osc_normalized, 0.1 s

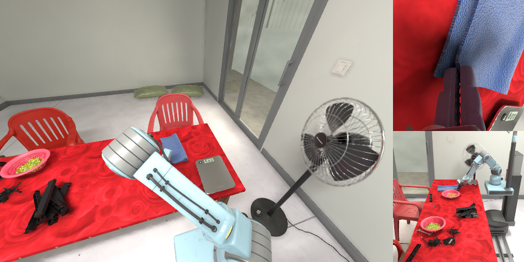R 543 186 23, 50 -40 -77, 60 -47 64, 2. Base. Camera 22 162 678, 74 -21 -63, -27 -96 0

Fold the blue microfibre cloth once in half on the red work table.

[0.000, 0.000, -0.005, 0.005, 0.012, 0.000, 0.60, 0.000, 0.000, 0.000]
